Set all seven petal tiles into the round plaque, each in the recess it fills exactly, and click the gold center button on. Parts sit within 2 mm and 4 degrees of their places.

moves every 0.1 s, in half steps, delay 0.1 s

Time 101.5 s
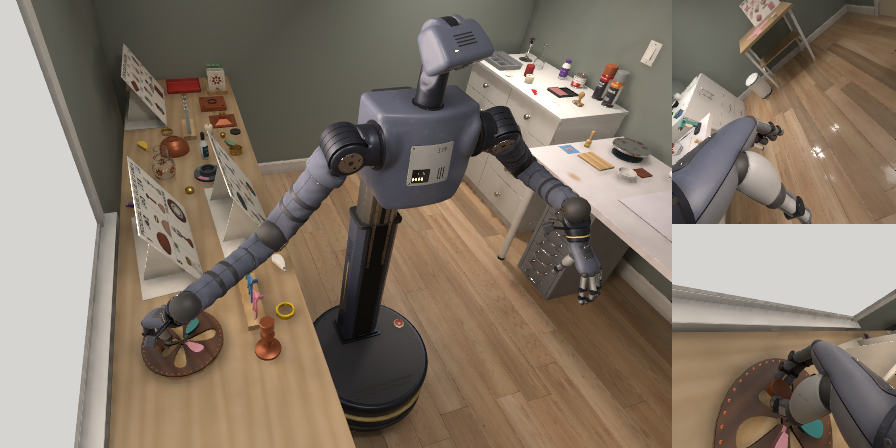C541 R402764424500600500410500544019t514529624i524564625m506563625r490542558l478541552e471712480 L685729464500600500466500594096t515512623i521394624m504394625r487393622l472396602e671695565

R502508502504500497500
R503512504505498495500e491494498
R501518506507498494500
R501522506507498496500
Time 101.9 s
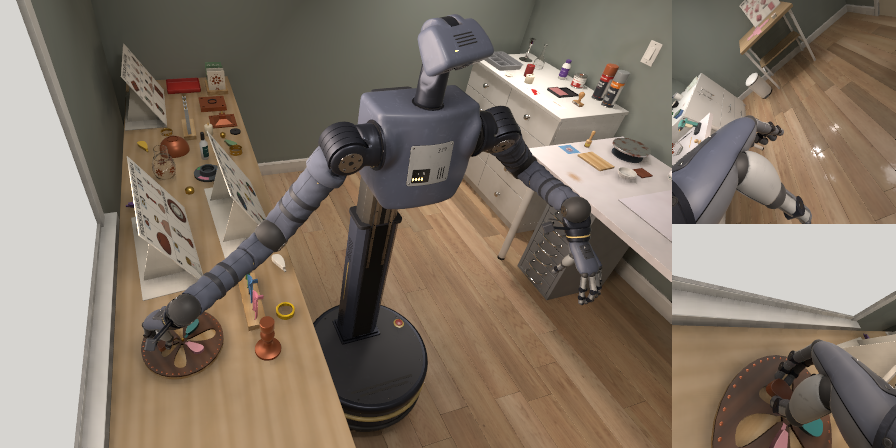C541 R402766425503600503410501543019t514529624i524564625m506563625r490542558l478541552e471712480 L685729464500600500466500594096t515512623i521394624m504394625r487393622l472396602e671694565

R503522505505500497500
R503518504
R500514500
R500512500
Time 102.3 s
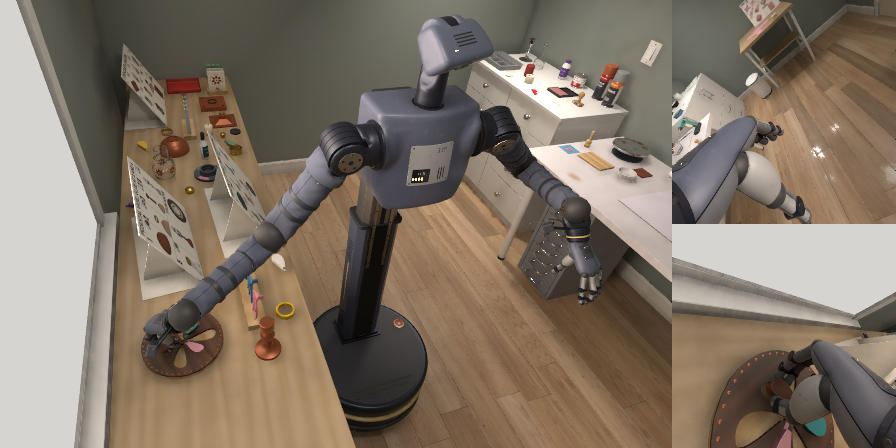C541 R403770426504600506410501543019t514529624i524564625m506563625r490542558l478541552e470711478 L685729464500600500466500594096t515512623i521394624m504394625r487393622l472396602e671694565

R500508498
hold
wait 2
R500502502
R500506502
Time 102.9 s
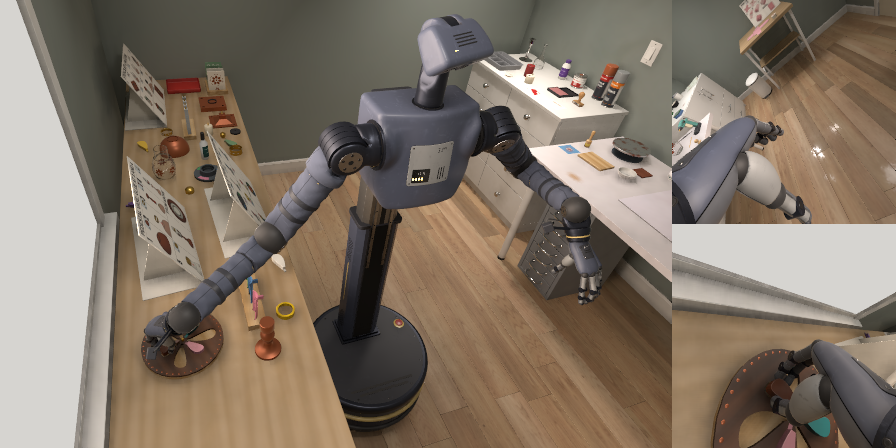C541 R403772426504600506410501543019t514529624i524564625m506563625r490542558l478541552e471711477 L685729464500600500466500594096t515512623i521394624m504394625r487393622l472396602e671694565

R500506502500498500500
R500504502
R498504502
R498504500t502508499i499495499
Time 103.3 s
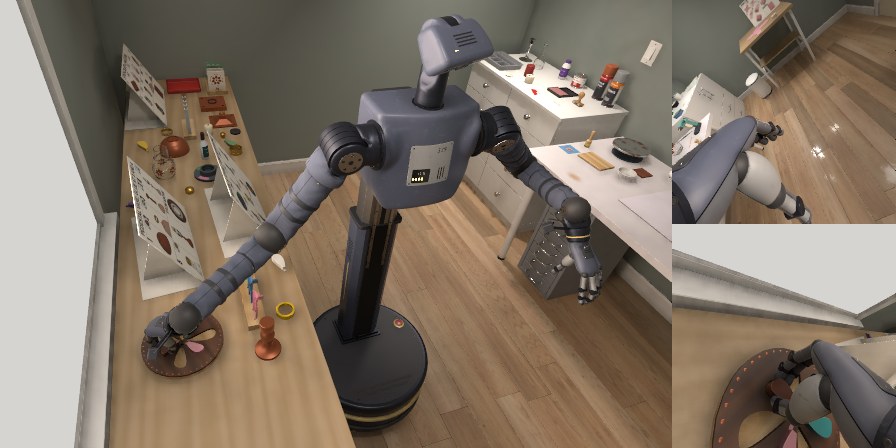C541 R403773426504600506409501542019t514529624i524564625m506563625r490542558l478541552e471712478 L685729464500600500466500594096t515512623i521394624m504394625r487393622l472396602e671694565

R500502498496500503500
hold
R502502502496500503500
R500502502495500503500
